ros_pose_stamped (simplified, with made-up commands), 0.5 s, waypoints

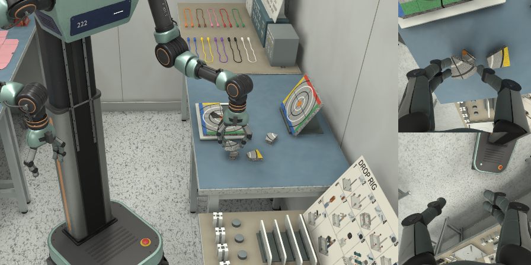R 235 -321 164, 0 2 -100, -19 98 2, 70, tips 0 -44 146, 12 43 147, -12 43 147. L 469 278 61, -1 -1 -100, 83 56 -1, 45, tips 0 31 145, 12 -31 146, -12 -31 147. Base. Camera 1314 -834 1111, -54 60 -59, 72 69 4
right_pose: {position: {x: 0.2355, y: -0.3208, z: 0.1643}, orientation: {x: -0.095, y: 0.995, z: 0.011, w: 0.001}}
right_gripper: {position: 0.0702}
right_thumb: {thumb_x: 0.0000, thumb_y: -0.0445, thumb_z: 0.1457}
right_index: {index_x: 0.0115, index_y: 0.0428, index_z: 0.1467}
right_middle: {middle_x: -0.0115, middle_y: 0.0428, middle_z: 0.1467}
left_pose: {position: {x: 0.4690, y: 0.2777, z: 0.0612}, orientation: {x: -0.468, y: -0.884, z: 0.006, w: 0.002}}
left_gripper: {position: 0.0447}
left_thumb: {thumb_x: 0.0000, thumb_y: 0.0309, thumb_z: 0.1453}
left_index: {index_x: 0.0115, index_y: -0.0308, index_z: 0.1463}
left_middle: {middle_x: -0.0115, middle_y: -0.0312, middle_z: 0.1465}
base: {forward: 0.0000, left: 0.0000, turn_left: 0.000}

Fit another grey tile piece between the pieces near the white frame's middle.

right_pose: {position: {x: 0.2355, y: -0.3206, z: 0.1645}, orientation: {x: -0.095, y: 0.995, z: 0.010, w: 0.001}}
right_gripper: {position: 0.0705}
right_thumb: {thumb_x: 0.0000, thumb_y: -0.0443, thumb_z: 0.1457}
right_index: {index_x: 0.0115, index_y: 0.0432, index_z: 0.1467}
right_middle: {middle_x: -0.0115, middle_y: 0.0432, middle_z: 0.1467}
left_pose: {position: {x: 0.3689, y: 0.3653, z: 0.0595}, orientation: {x: -0.530, y: -0.848, z: 0.010, w: 0.003}}
left_gripper: {position: 0.0302}
left_thumb: {thumb_x: 0.0000, thumb_y: 0.0203, thumb_z: 0.1422}
left_index: {index_x: 0.0115, index_y: -0.0223, index_z: 0.1445}
left_middle: {middle_x: -0.0115, middle_y: -0.0215, middle_z: 0.1447}
base: {forward: 0.0002, left: -0.0002, turn_left: 0.000}
